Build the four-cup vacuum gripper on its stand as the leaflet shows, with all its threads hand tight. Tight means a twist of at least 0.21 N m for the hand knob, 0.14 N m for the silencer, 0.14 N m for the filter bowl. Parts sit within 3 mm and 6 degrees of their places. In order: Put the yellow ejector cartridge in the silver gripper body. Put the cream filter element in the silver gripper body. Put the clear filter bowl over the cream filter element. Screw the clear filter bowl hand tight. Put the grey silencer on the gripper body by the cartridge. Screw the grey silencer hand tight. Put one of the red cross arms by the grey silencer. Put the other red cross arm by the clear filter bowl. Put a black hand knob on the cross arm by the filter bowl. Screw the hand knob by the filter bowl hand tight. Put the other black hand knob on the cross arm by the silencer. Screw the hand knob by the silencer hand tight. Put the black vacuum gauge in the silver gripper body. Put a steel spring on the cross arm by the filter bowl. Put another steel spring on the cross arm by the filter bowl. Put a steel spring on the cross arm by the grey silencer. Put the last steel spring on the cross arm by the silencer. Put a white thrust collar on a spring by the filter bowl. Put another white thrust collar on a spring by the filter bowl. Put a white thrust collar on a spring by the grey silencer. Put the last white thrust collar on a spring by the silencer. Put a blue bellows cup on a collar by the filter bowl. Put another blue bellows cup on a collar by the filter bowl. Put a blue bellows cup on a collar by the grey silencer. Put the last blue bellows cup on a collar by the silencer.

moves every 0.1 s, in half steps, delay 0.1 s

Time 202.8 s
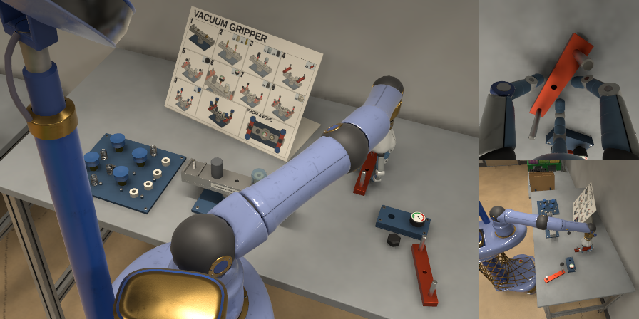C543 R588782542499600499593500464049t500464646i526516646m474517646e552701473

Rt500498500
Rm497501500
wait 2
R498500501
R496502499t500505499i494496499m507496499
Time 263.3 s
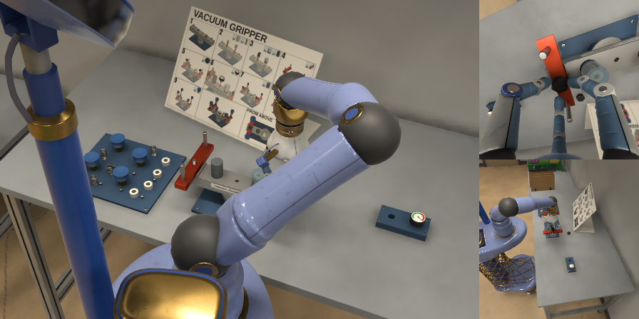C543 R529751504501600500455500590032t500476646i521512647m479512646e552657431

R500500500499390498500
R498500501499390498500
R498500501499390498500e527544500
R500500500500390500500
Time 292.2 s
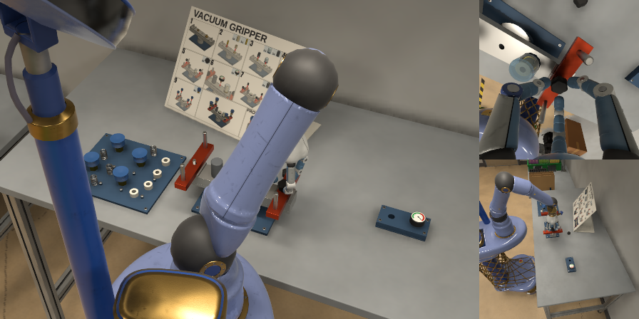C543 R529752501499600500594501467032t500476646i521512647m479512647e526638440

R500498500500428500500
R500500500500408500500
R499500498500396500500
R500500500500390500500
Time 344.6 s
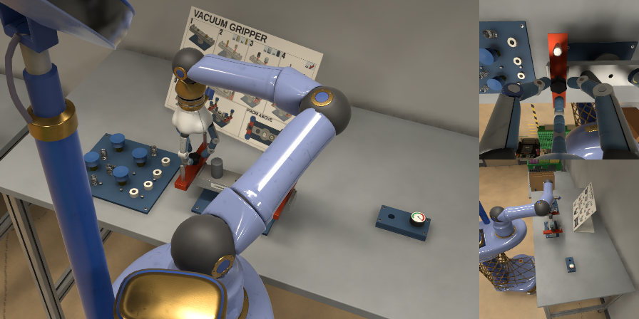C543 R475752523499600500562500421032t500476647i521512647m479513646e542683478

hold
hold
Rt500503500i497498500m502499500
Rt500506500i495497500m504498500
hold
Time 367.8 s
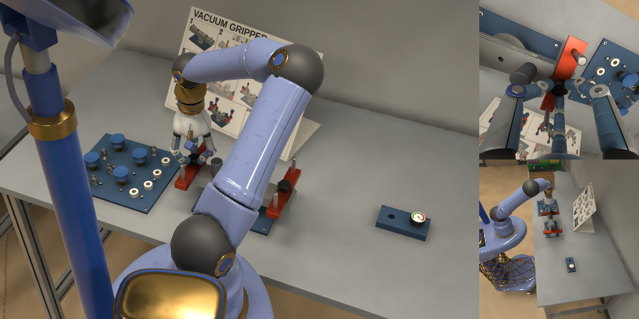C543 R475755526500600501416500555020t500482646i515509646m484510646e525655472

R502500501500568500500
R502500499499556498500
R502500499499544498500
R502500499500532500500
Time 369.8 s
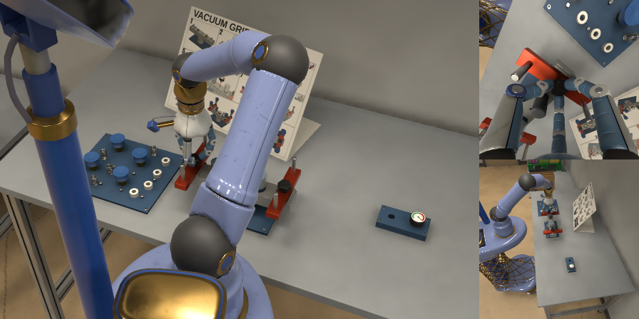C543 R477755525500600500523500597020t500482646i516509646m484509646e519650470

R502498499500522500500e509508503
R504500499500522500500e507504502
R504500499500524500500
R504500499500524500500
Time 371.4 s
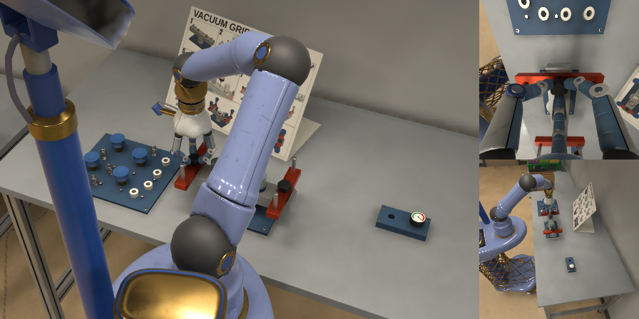C543 R477755524500600499580501560020t500481646i516508646m485509646e520650470

R502500499500524500500
R502498499500524500500i470489481m523482483
R502498499500524500500e501500498
R502500499500518500500e506504500
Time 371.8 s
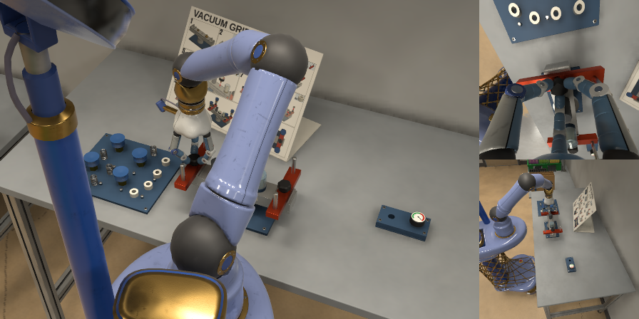C543 R477755524500600499589501545020t500481646i517507646m486510646e518649470

R502500499500512500500e508504500
R502498499500508500500m523480483e506504500
R502498499500508500500e502502499
R502500499500508500500e498498501
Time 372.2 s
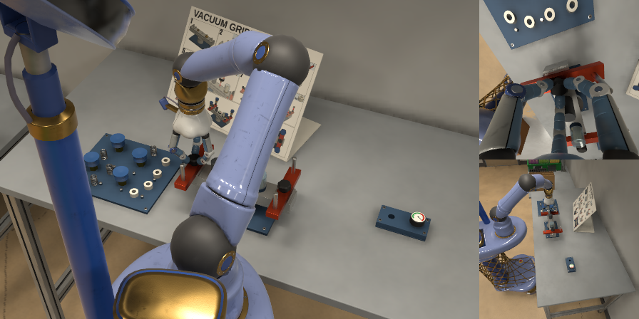C543 R477755524500600499593501536020t500481646i517507646m486510646e519650470

R502498499500508500500i469490480m522479483e498496499
R502498499500508500500e498498499
R502498499499510498500e498498499
R502498499499510498500
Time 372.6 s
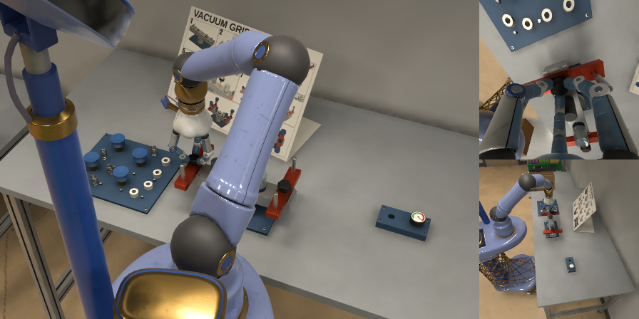C543 R477755524499600499595501531020t500481646i517507646m485510646e519650470

R502498499500508500500
R502498499500508500500
R500500500500498500500i469491480m522478482
hold
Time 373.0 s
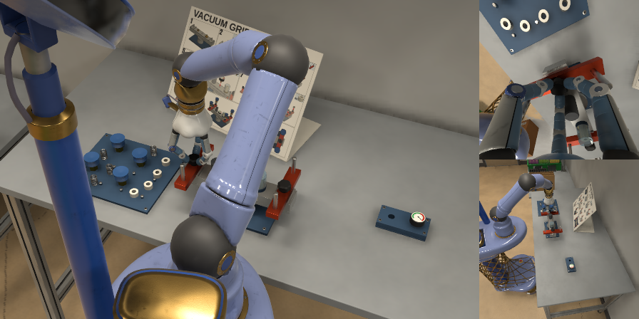C543 R477755524500600499597500526020t500481646i517507646m486510646e519650470

hold
hold
hold
R502498499500506500500
R502498499500508500500
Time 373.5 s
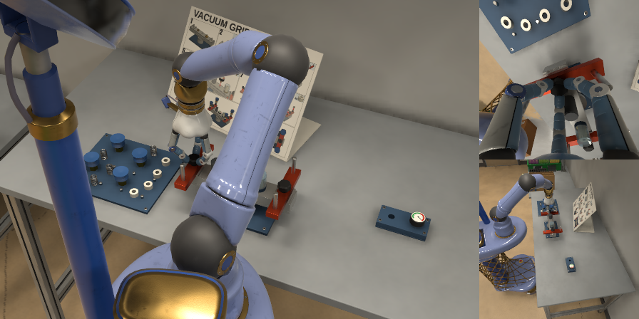C543 R477755524500600499596500528020t500481646i517508646m485509646e519650470

R502498499500510500500t501522488i468492480m521478482
R502498499500512500500
hold
R500500500500500500500
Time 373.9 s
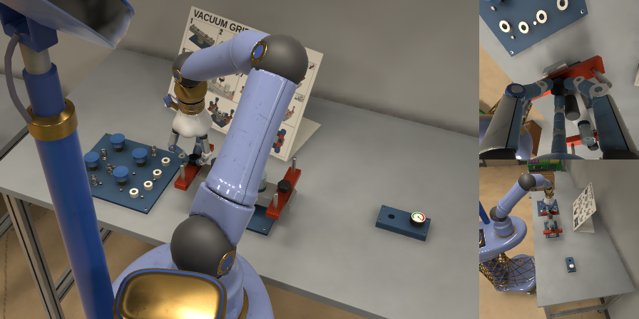C543 R476755524500600499598500522020t500481646i517508646m485509646e518650470

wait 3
Rt501522488m521477482
Rt501521489i470491481m522479483
Rt500511496i485495493m511490494
Rt500499500i499500500m501500500
Ri501501500m499500500
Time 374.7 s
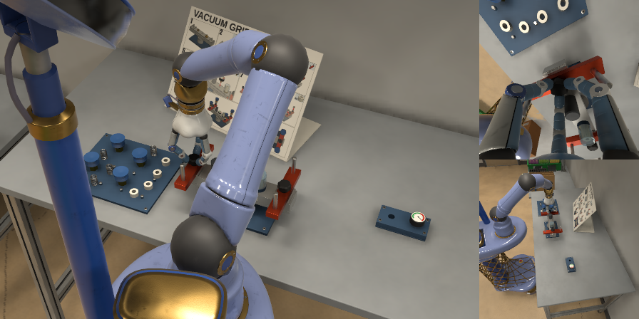C543 R476755524500600499597500523021t500480646i517508646m485510646e518650470

Rt500499500i501501500m498500500
R500500500t500499499i501502499m498500499
Rt500498499m498500499
hold
Rt500499500
R500498500i501501501m498501501
R499494498
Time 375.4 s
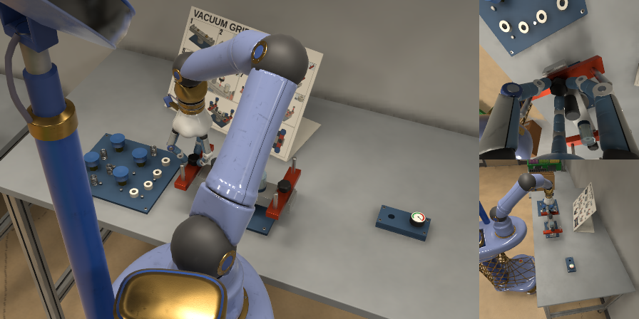C543 R477755524500600499597500523028t500477646i519510645m482511646e518650470

R499488498i501502501m498501501
R501480498
R502472499
R502464499t500499501
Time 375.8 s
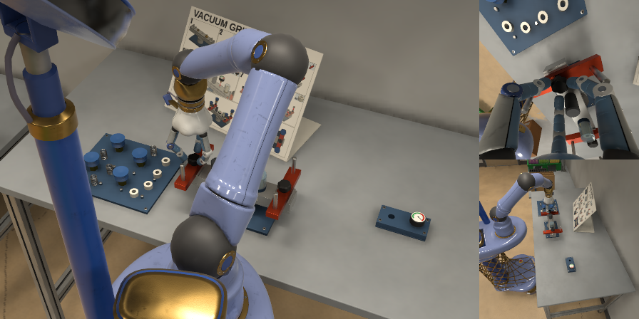C543 R476752523500600499597501523030t500477646i520511646m480512647e518649469

R501458502m499500500
R501454502
R501464502
hold
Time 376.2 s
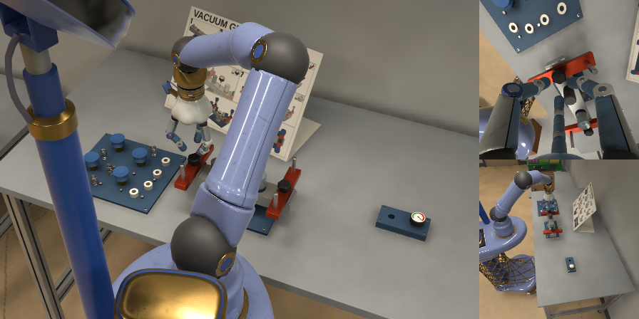C543 R477744524500600499597500523031t500476647i520511646m479512647e518645465

R500496500
hold
hold
R502498499500498500500
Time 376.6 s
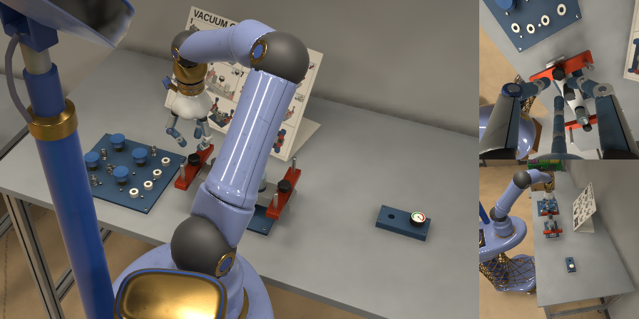C543 R477741524500600499597501523031t500476647i520511646m479512647e518645464

R506496500500496500500
R515490495500492500500i501501500
R525484492500486500500
R537482491499480498500t500499500m499501500
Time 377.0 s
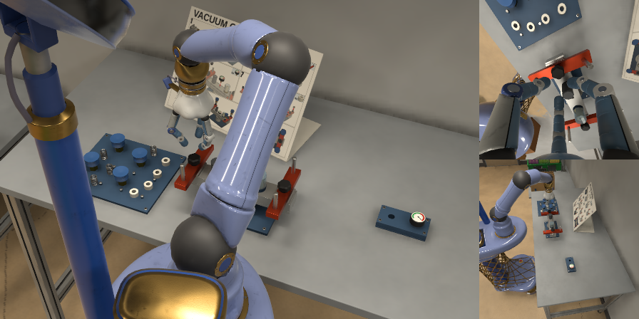C543 R478741523500600499597501526032t500476647i521512646m479512647e519644463

R551486489498476499500t500500499
R562490485498470499500t500499500i501501500
R574494482499466498500
R576496481499466498500t500498500i501501500m499501500
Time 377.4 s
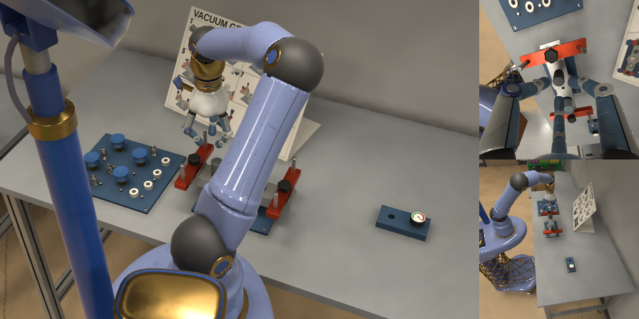C543 R489737521501600498591500542033t500475646i521512646m478513647e524644457

R574496484498466499500t500499500m499500500
R575498486498464499500t500498500i501501500m498501500
R576500483499464496500t500499500i501500500m499500500
R578502483499464496500t500499500i502501500m498501500
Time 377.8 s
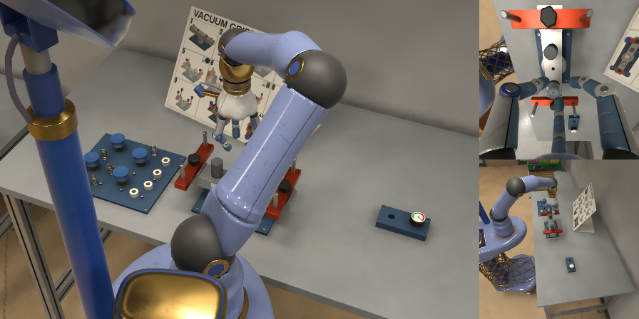C543 R505737518502600498577500564036t500474647i522513646m477513647e533645449

R578502483499466498500i501500500m499500500
R577502485499466498500t500499500i502501500m499501500
R578502483499466496500i501500500
R576500483499464496500t500498500i501501500m499501500
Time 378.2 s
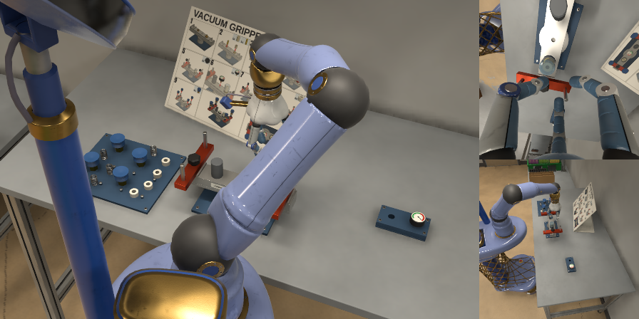C543 R521737515504600499558499582039t500473647i524514646m476514647e540648442

R575500486501464498500t500499500
R575502486501466498500t500498500i501501500m498501500e536526466
R576500483499466498500t500499500m499500500
R576502483499464496500t500498500i502501500m499501500
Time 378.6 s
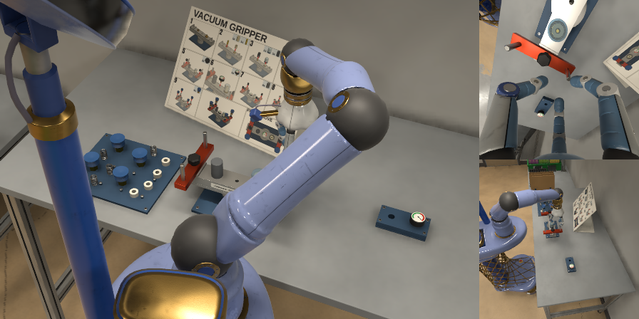C543 R538737512505600501535498594041t500471647i525515647m475515647e548652434

R576506483501464496500t500499500i501500500
R576508483501466498500t500499500i502501500m499501500
R576508483501466498500i501500500
R577510485501464498500t500499500i501501500m498501500
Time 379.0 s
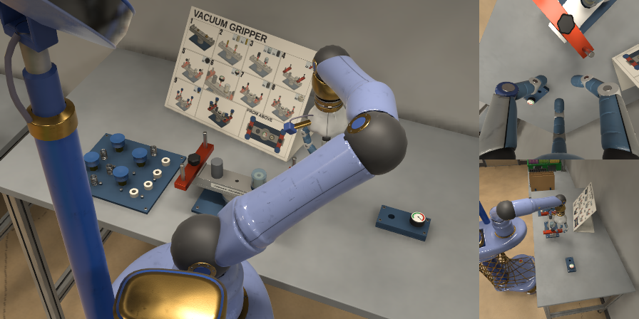C543 R554738509506600502509497600044t500469647i526515647m474515647e554658427

R577514485501464498500m499500500
R577518485501466498500t500498500i501501500m498501500
R576520483501466496500t500499500m500500499
R573522484501466496500t500498500i502501500m499501500e523540480
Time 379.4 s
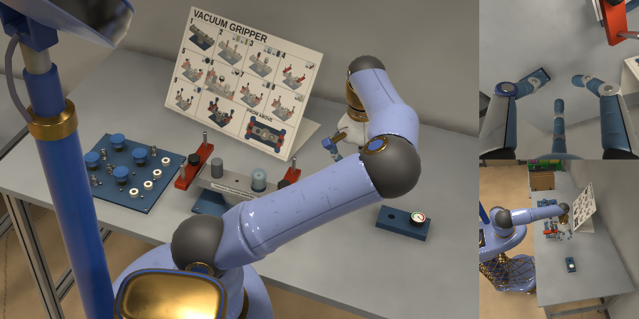C543 R570741506506600505483496598047t500468647i527516647m473516647e559665422

R571524485501464498500t500499500i501500500
R571526485501464498500t500499500i501501500m498501500
R571526485501466498500t500499500
R569528485501468498500
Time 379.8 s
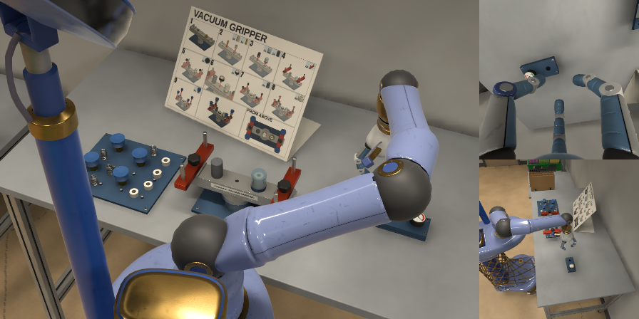C543 R585746503505600507458495591050t500467647i529517647m472517647e564674418

R571532485501470498500
R566536484501478498500
R562542485e508526506
R552548491e505518511
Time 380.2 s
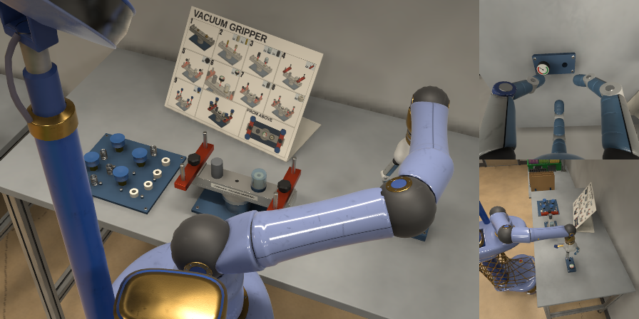C543 R600753500504599509440495580051t500466647i529517647m471517647e567682417

R538554493e506516513
R522552496e503508511
R510544497e500504508
R502532499e502506506
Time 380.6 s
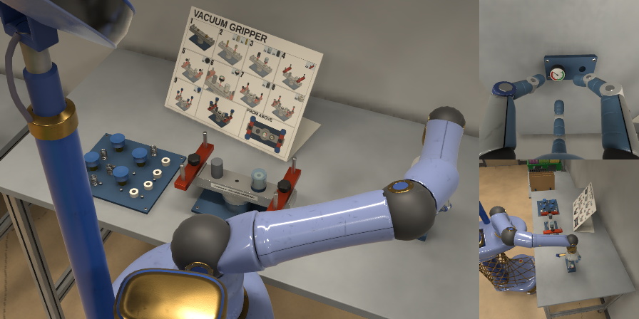C543 R608764498504599509439495579051t500466647i529517647m471517647e568686420

R500520500
R500510500
hold
hold
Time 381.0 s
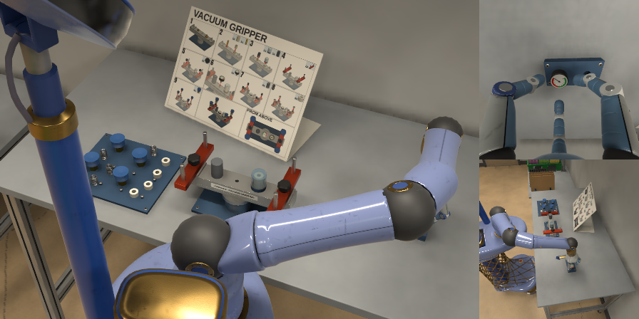C543 R609769498505599510439495579051t500466647i529517647m471517647e568687421

R500500500
Rt500501500i500499500
R500502500
R500504500
R500508500t500502499i497498499m503498499
